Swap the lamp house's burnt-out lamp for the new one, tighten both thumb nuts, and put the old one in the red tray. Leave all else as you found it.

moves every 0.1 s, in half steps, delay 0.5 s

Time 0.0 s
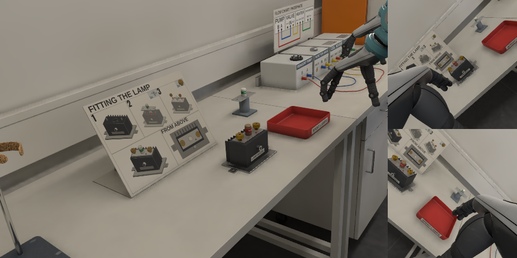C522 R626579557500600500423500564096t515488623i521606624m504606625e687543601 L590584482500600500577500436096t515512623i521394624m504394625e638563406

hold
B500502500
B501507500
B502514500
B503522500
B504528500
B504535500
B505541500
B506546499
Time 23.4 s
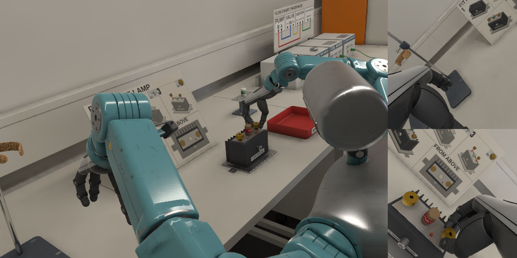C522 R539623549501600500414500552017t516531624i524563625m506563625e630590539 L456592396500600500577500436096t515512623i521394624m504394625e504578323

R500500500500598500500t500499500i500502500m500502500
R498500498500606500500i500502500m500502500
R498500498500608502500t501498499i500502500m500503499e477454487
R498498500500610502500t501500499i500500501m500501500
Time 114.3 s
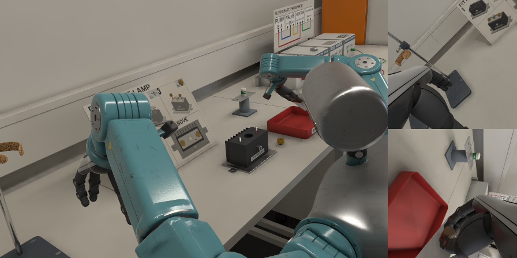C522 R581620593574566511473515595014t515532624i523561625m506561625e619585538 L456592396500600500577500436096t515512623i521394624m504394625e504578323

R500502498500498498500
hold
R500500500
R500502500
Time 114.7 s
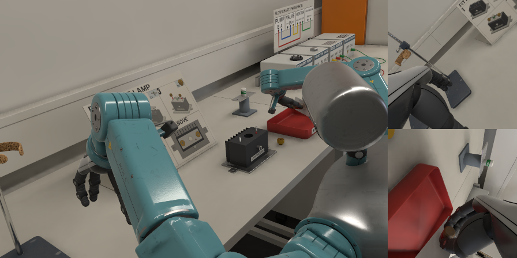C522 R581627594580556520465516592014t515532624i523561625m506560625e619588539 L456592396500600500577500436096t515512623i521394624m504394625e504578323

R500518500
R500534500
R502544500
R502544500500498500500e505530511
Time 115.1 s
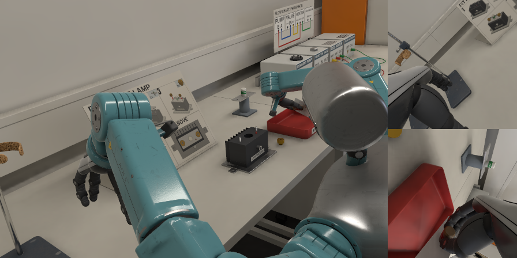C522 R582628594581555521464517592014t515532624i523561625m506560625e620588539 L456592396500600500577500436096t515512623i521394624m504394625e504578323

R502534500
R502524500
R500518500
R500518500t501514496i499492498m500495498
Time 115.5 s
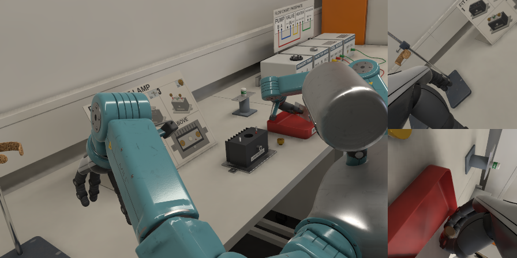C522 R582633594581555521464517592014t515532624i523561625m506560625e620590540 L456592396500600500577500436096t515512623i521394624m504394625e504578323

R500512500t500505499i500497499m500498499
R500506500t500499500i500501500m500501500
R500504500m500502500
R500504500t500499500i499502500m500502501
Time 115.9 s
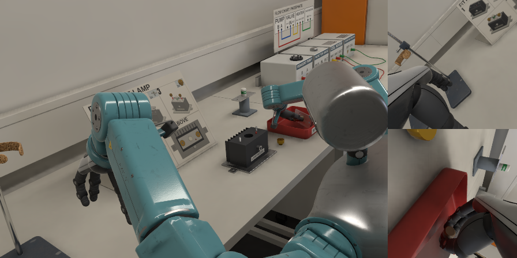C522 R582640595581555522464517592014t515532624i523561625m506560625e620594542 L456592396500600500577500436096t515512623i521394624m504394625e504578323

Rt500498500i500502500m500502500
Rt500495500i500506500m500506500
Rt500491500i500509500m500510500
Rt500493500i500507500m501508500
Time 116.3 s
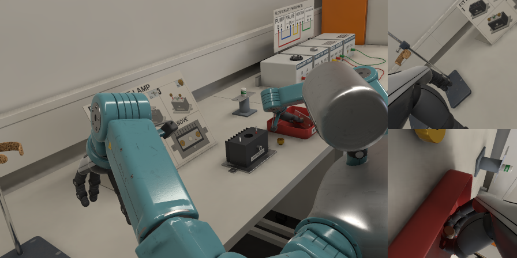C522 R582642594581555522464516592017t515530624i524563626m506561625e620595542 L456592396500600500577500436096t515512623i521394624m504394625e504578323

R500498500t500497500
R498490498
R496484498
R494478497
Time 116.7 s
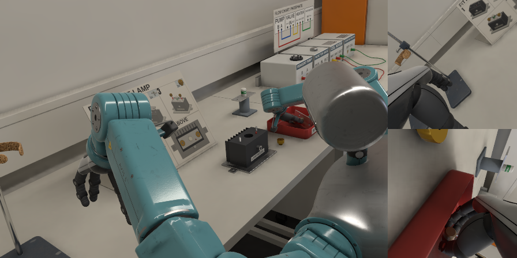C522 R582642594581555522464517592025t515526624i524567626m506567625e620595542 L456592396500600500577500436096t515512623i521394624m504394625e504578323

R494472499
R494456499
R494442501500502502500
R498446502499512508500e487476492
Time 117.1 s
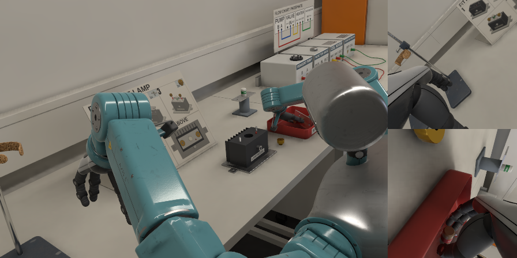C522 R582641594581555522464517592036t515521624i524572626m507573625e620595542 L456592396500600500577500436096t515512623i521394624m504394625e504578323

R501458504498524516500e485478492
R501464504497530520500
R502466502499530522500
R502468502501530520500
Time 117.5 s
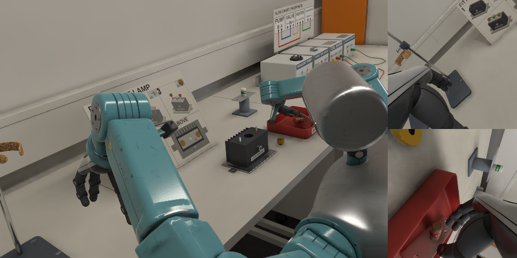C522 R580633594581555522464517592036t515521624i524572626m507573625e619593541 L456592396500600500577500436096t515512623i521394624m504394625e504578323

R503466504501530520500
R507470507501530520500
R511474507503530521500t500499500i500501500m500501500
R515478510503530521500
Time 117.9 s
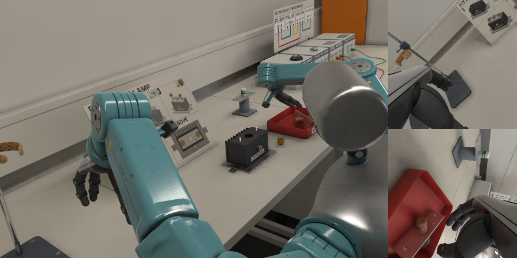C522 R580624594576565507478515597036t515522624i524572626m507573625e617589540 L456592396500600500577500436096t515512623i521394624m504394625e504577323

R519480510505528521500
R523484513507528521500
R527486513508530519500
R530490516508530519500
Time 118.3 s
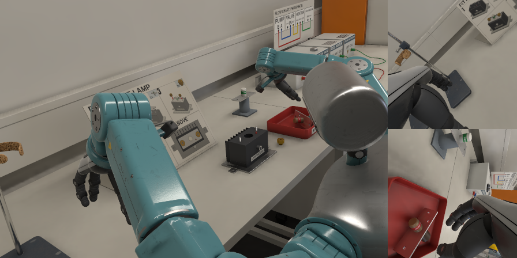C522 R581618595565576492499512599036t515521624i524572626m507573625e613587539 L456592396500600500577500436096t515512623i521394624m504394625e504578323

R532492516510530519500
R532494518512528520500
R530494518512528518500
R532494516514530518500e520494499
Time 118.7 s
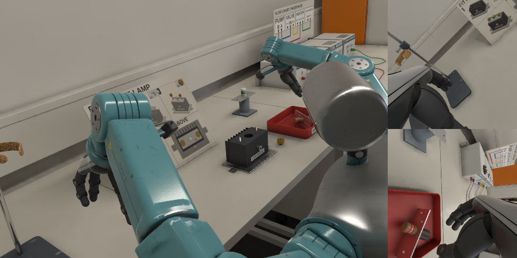C522 R585614597549586483519509598038t515521624i524573626m507574625e613586539 L456592396500600500577500436096t515512623i521394624m504394625e504578323

R534496514514530516500e527498497
R535496512514528516500
R534498514516528516500
R532496514516528514500
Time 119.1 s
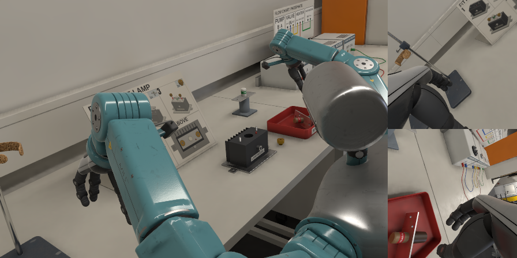C522 R591613600531593480539507592038t515521624i524573626m507574625e617587539 L456592396500600500577500436096t515512623i521394624m504394625e504578323

R530494514516528514500
R527494511515524512500
R523496509513520510500
R517498508511516505500
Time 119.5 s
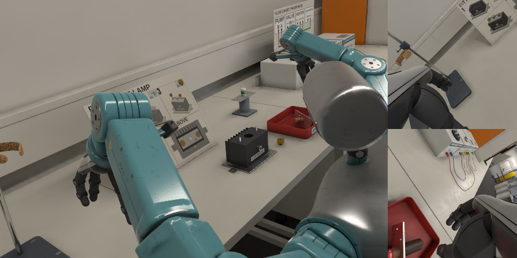C522 R597612603515598485557504582038t515521624i524573626m507574625e622587539 L456592396500600500577500436096t515512623i521394624m504394625e504577323

R513498506508512503500
R508500503504506502500
R504500502502504502500
hold
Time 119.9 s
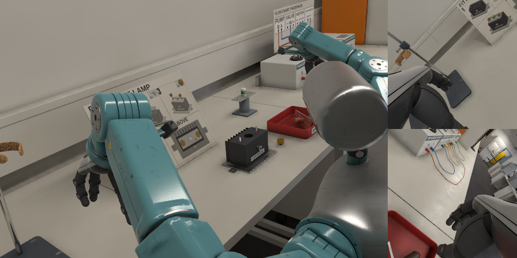C522 R603611607503600495572501570038t515521624i524573626m507574625e627588539 L456592396500600500577500436096t515512623i521394624m504394625e504577323

hold
R500500500
hold
B500499501
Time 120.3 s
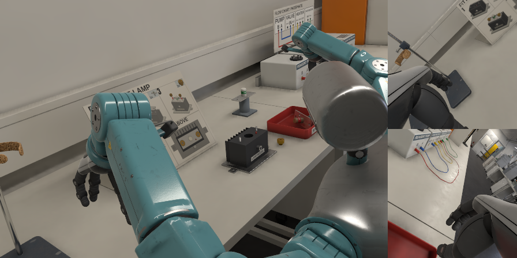C522 R606611608500600500577500564038t515521624i524573626m507574625e629589539 L456592396500600500577500436096t515512623i521394624m504394625e504577323

B503493507
B509482519
B515470532
B520459543
B524452551
B527448556
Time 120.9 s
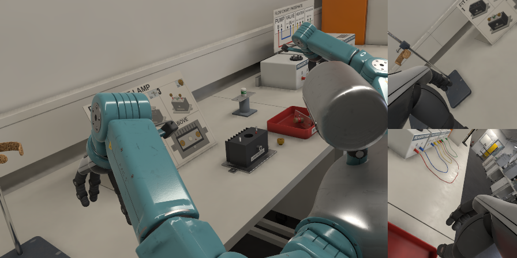C522 R605611608500600500577500564038t515521624i524573626m507574625e629589539 L456592395500600500577500436096t515512623i521394624m504394625e504577323

B527448557
B526450554
B523456548
B519464539
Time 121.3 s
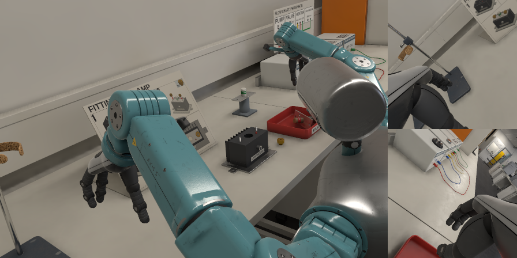C522 R587611623500600500570500572038t515521624i524573626m507574625e620589554 L462592395500600500583500445096t515512623i521394624m504394625e514578327

B513474528
B506487515
hold
hold
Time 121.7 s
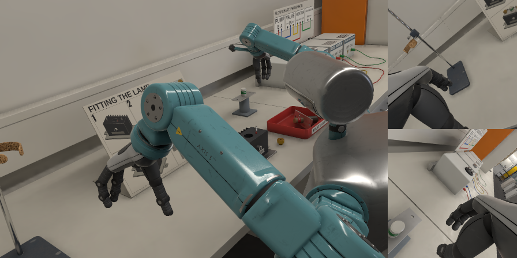C522 R554611643500600500556500583038t515521624i524573626m507574625e598589580 L470592397500600500592500460096t515512623i521394624m504394625e534578339

hold
hold
hold
hold
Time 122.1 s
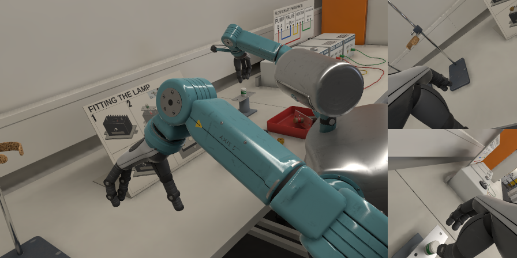C522 R539611650500600499550500587038t515521624i524573626m507574625e585589592 L473592398500600500594500467096t515512623i521394624m504394625e543578346

R497514492
R496530487
R495536489
R497536494
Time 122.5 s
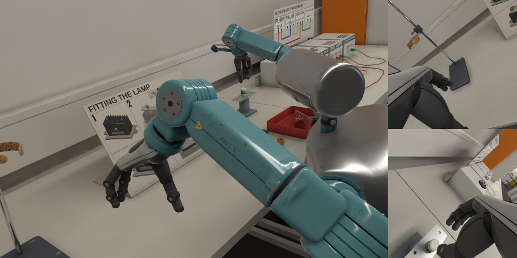C522 R539611649500600500550500586038t515521624i524573626m507574625e585589592 L473592398500600500594500466096t515512623i521394624m504394625e543577346

R498534498500498500500
R500534500t500502500i500497500m500498500
R500530500t501504499i500497499m500499500
R500524500t501510498i500494499m500496499
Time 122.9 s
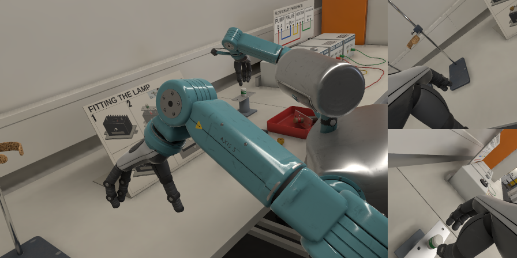C522 R539615647500600500550500586038t515521624i524573626m507574625e586591593 L473592398500600500594500467096t515512623i521394624m504394625e543577346

R500514500t500501500i500499500m499500500
Rt500505499i500497499m500497499
Rt500496501i500502500m500499501
hold
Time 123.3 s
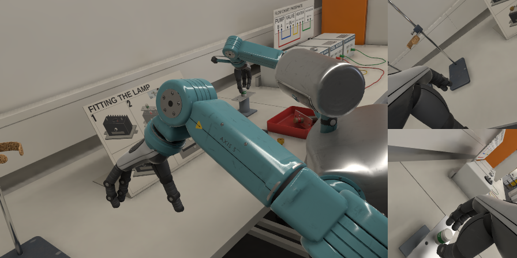C522 R538622647500600500550500587035t515522624i524572626m507573625e589595595 L473592398500600500594500467096t515512623i521394624m504394625e543577346

Rt500499501i500499501m500499501
Rt500504500i500497500m500495500
Ri500496500m500495500
Rt500504500i500495500m500495500
Rt500504500m500495500
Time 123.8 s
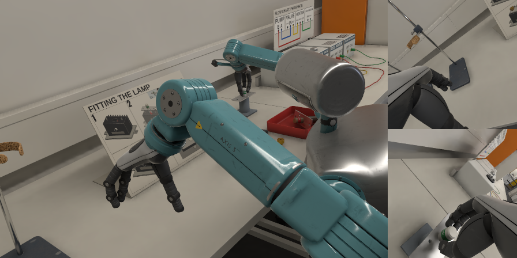C522 R538625647500600500550500587028t515526624i524569625m506570625e590596595 L473592398500600500594500467096t515512623i521394624m504394625e543577346

Ri500495500m500495500
Rt499503500i500495500m500494500
Rt500501500i500499500m500499500
Rt500506498i500499499m500498498
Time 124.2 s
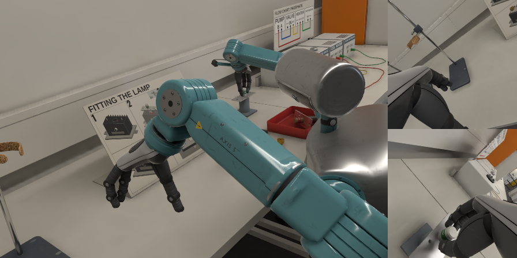C522 R538625647500600500550500587023t516528624i524566625m506566625e590596595 L473592398500600500594500467096t515512623i521394624m504394625e543577346

Rt501511496i499497498m500496497
Rt501512496i499495498
Rm500495498
Rt501510498i499494499
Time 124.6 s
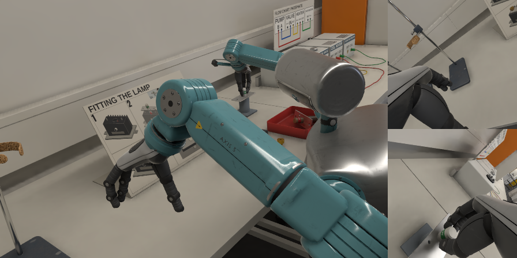C522 R538625647500600500550500587016t515530625i524562626m506561626e590596595 L473592398500600500594500467096t515512623i521394624m504394625e543577346

hold
hold
R500490500
R500476502
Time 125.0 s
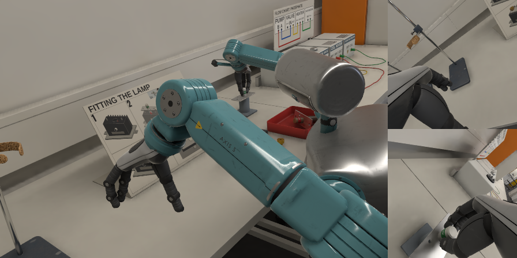C522 R538625647500600500550500587015t516532624i524562625m507561625e590596595 L473592398500600500594500467096t515512623i521394624m504394625e543577346

R500458500
R502444500
R502432498e484462484
R500424498
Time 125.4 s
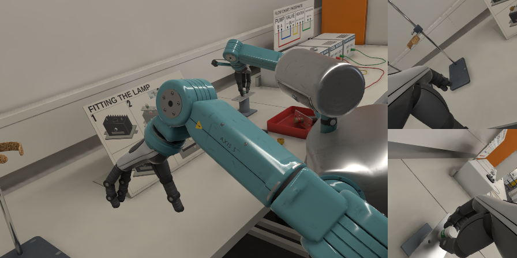C522 R538625647500600500550500587015t516532624i524562626m507561625e590596595 L473592398500600500594500467096t515512623i521394624m504394625e543577346

R500426498502496500500
R500434498500490500500
R499448496500480500500
R495460489500468500500
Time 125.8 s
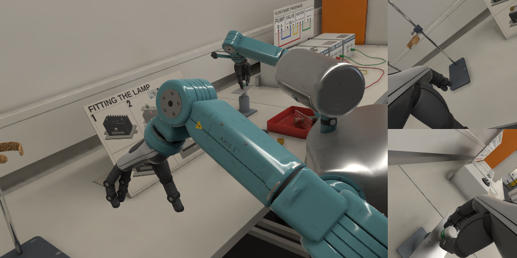C522 R538615647500600500550500587015t516532624i524562626m507561625e587593594 L473592398500600500594500467096t515512623i521394624m504394625e543577346

R491474479502462500500
R486484470502462500500
R485492462500462500500
R481496457498462500500
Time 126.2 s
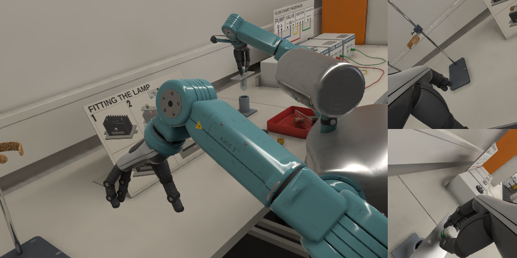C522 R539600646500600500545500589015t516532624i524562626m507561625e583585590 L473592398500600500594500467096t515512623i521394624m504394625e543577346

R482500453498462500500
R482500453500462500500e526506505
R482500453500462500500e524506503
R484500454498462500500e518508504
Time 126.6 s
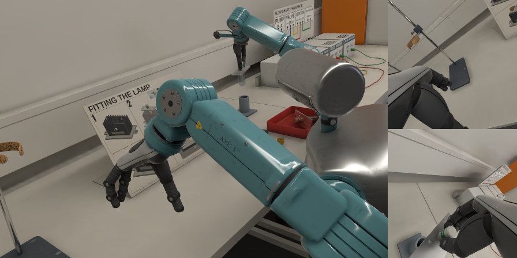C522 R536595641500600501519499598015t516532624i524562626m507561625e588584590 L473592398500600500594500467096t515512623i521394624m504394625e543577346

R484502454498462500500e518510504
R482500453498462502500
R480500453498462502500
R480500453500462500500
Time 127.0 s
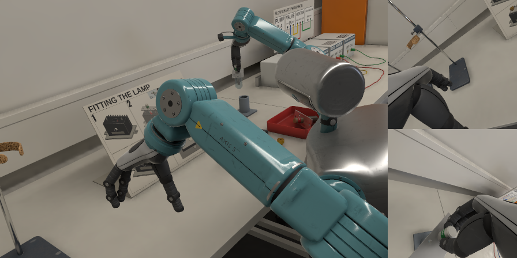C522 R532595631500600501490499600015t516532624i524562626m507561625e594586592 L473592398500600500594500467096t515512623i521394624m504394625e543577346

R482500455500462500500e499516506
R483498456498462500500e499512504
R483500456498462500500
R484498454500462500500
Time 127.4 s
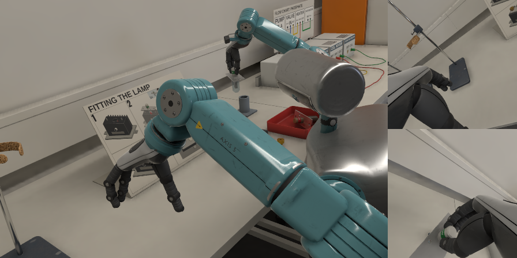C522 R528595621500600500463500593015t516532624i524562626m507561625e597588593 L473592398500600500594500467096t515512623i521394624m504394625e543577346

R482500453500462500500
R482500455498462500500
R482500455498462500500
R482500453500462500500
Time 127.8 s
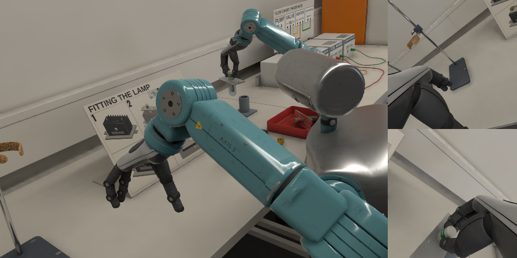C522 R524595611500600500438500578014t516532624i524562626m507561625e598591594 L473592398500600500594500467096t515512623i521394624m504394625e543578346

R480498453500462502500
R480498453498462500500
R482500453498462500500
R482502453500462500500e494492497
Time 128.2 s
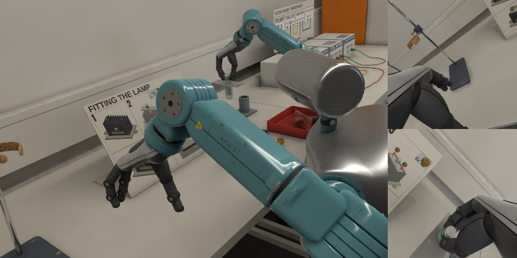C522 R520595602500600500418500558014t516532624i524562626m507561625e598591594 L473592398500600500594500467096t515512623i521394624m504394625e543578346

R483502456500462500500
R483498456500462500500
R482500455498462500500
R480500455498462500500t501510497i499494498m499496499
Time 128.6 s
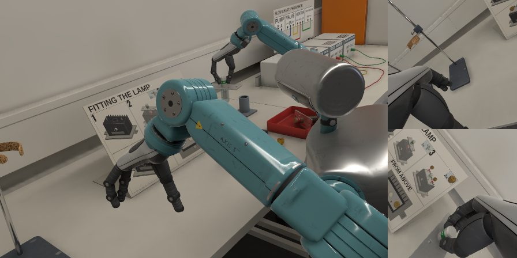C522 R516595591500600500405500532014t516532624i524562626m507561625e596591594 L473592398500600500594500467096t515512623i521394624m504394625e543578346

R482498453500462502500
R484500454500462500500
R484500454500462500500
R482500455498462500500
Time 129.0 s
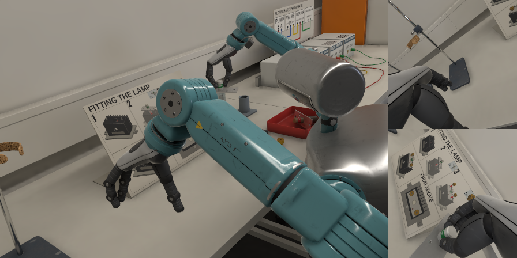C522 R512595582500600501400500504014t516532624i524562626m507561625e593590593 L473592398500600500594500467096t515512623i521394624m504394625e543577346

R482502455498462500500
R482502453500462500500e471492490
R482500453500464500500e469490488
R484498454500464500500e465494488
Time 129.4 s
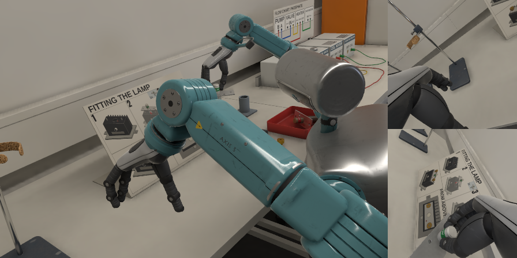C522 R508596572500600500403500476014t516532624i524562626m506561625e588589593 L473592398500600500594500467096t515512623i521394624m504394625e543577346

R483500456500462500500e462492485
R484500454500462500500
R484498454498462500500
R483498456498462500500
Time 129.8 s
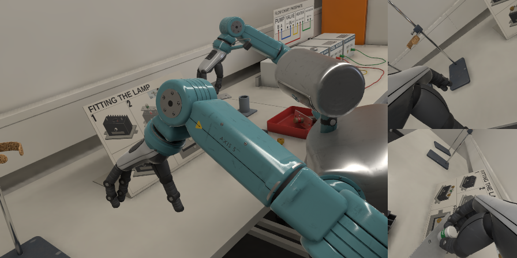C522 R504596562500600500414500449014t516532624i524562626m506561625e582588591 L473592398500600500594500467096t515512623i521394624m504394625e543577346

R483500460500466500500
R484502464500472500500
R489500472500478500500
R492500483500486500500
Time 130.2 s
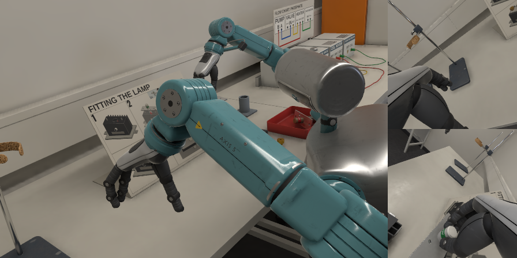C522 R501596551500600500431500427014t516532624i524562626m506561625e574586588 L473592398500600500594500467096t515512623i521394624m504394625e543577346

R495500489500492500500
R497500492500494500500
R499498496500496500500
R499498496500496500500
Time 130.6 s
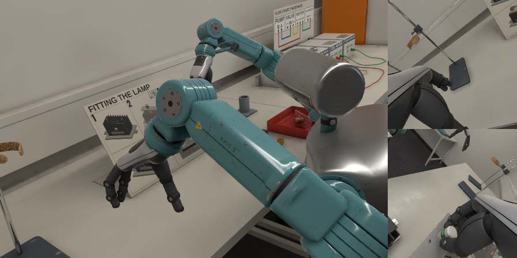C522 R497596543500600500451500413014t516532624i524562626m506561625e564586583 L473592398500600500594500467096t515512623i521394624m504394625e543577346

R499500496500496500500
R499502494500496500500
R499500496
hold
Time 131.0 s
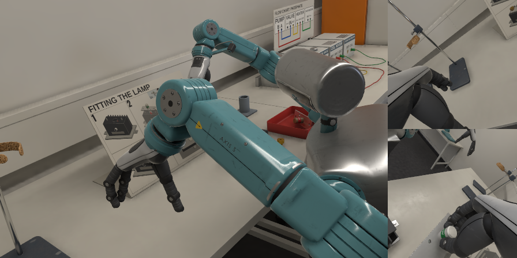C522 R496596541500600500457500410014t516532624i524562626m506561625e561586581 L473592398500600500594500467096t515512623i521394624m504394625e543577346

hold
hold
B496500498
B483500492
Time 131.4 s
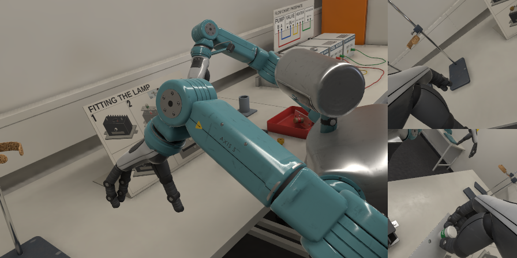C522 R496596540500600500459500409014t516532624i524562626m506561625e560586581 L473592398500600500594500467096t515512623i521394624m504394625e543577346

B468499484
B455499479
B450499477
B453499478
Ri499493498m501497499 B464499482
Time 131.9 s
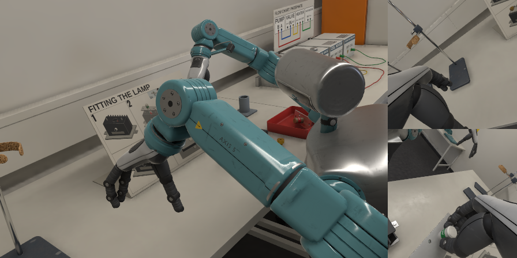C522 R496596540500600500459500409014t516532624i524562626m506561625e561586580 L473592398500600500594500466096t515512623i521394624m504394625e543577346

B479499489
hold
hold
hold
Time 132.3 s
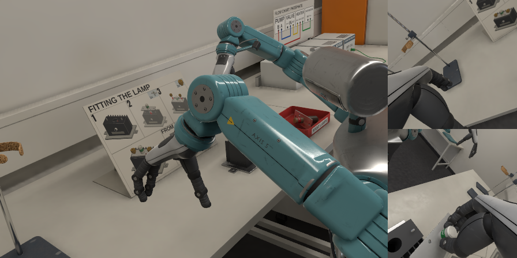C522 R519596540500600500454500411014t516532624i524562626m506561625e585586577 L487592400500600500592500461096t515512623i521394624m504394625e553577344

hold
hold
R500500500
hold
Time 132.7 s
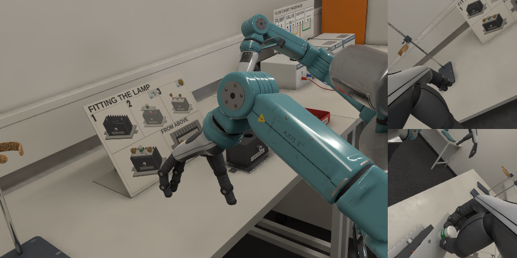C522 R533596540500600500450500413014t516532624i524562626m507561626e600586575 L496592401500600500591500457096t515512623i521394624m504394625e560577343

hold
hold
R498514500498504502500
R498530500498508504500
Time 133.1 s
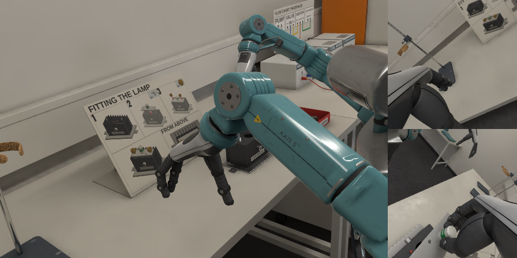C522 R532596540500600500450500413014t516532624i524562626m507561626e599586575 L495592401500600500591500458096t515512623i521394624m504394625e559577343

R498534502498506504500
R500530502
R500530500
R500532500500500502500
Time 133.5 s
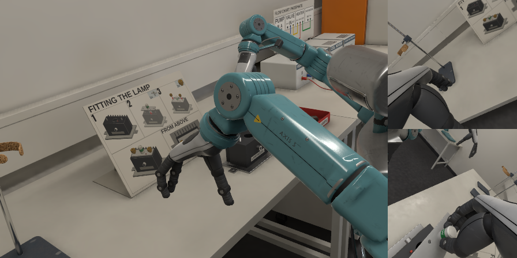C522 R532596540500600500450500413014t516532624i524562626m507561626e599586575 L495592401500600500591500458096t515512623i521394624m504394625e559577343

R500538500
R500544500
R500546500e515516512
R502542500
